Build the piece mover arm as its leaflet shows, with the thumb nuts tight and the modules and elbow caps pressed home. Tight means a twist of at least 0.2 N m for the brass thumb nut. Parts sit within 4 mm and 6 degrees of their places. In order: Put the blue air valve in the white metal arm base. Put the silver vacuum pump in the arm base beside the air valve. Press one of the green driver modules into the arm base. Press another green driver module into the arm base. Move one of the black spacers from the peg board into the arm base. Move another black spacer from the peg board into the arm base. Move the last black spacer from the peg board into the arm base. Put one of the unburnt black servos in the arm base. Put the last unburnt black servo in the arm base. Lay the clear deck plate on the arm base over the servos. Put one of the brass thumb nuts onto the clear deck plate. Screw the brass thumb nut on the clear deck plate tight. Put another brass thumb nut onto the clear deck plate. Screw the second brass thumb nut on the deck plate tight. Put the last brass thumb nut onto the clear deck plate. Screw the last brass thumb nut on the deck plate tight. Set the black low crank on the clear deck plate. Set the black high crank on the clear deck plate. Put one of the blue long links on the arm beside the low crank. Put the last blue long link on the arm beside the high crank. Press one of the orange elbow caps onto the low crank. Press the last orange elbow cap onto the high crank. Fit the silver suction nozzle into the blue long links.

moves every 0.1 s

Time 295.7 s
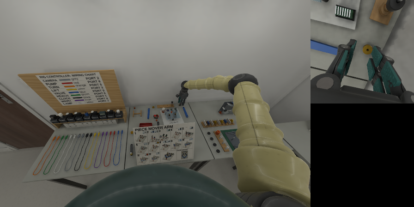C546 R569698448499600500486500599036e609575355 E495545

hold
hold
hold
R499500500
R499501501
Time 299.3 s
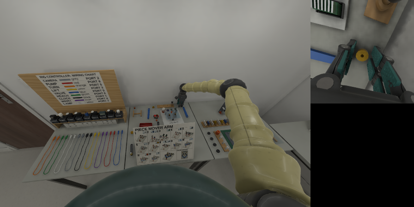C546 R568708452500600500486500599036e602583358 E495545

R500499500
hold
R499500499
hold
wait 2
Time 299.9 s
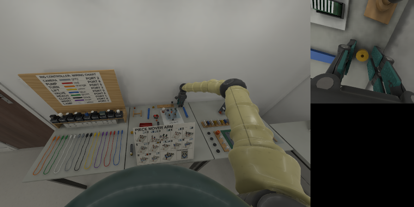C546 R568708452500600500486500599036e602583358 E495545

R500498500501501500464
hold
R500499500500500500500
hold
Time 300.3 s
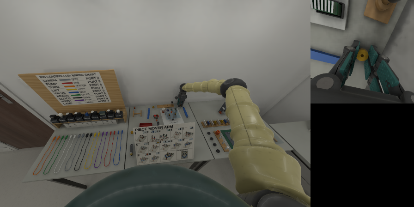C546 R568707452500600500487500599022e602583358 E495545

R499499500
hold
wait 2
R500490499
R500479498
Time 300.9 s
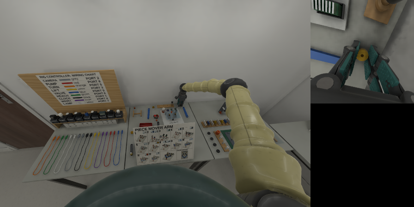C546 R568706452500600500487500599021e603581357 E495545

R500467497
R499461494
R494462487e515471492
R489470478
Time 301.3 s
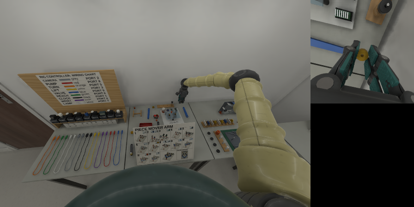C546 R567689449500600501487499599021e609567355 E495545

R484482469
R480490465
R477498461e509484495
R477499463
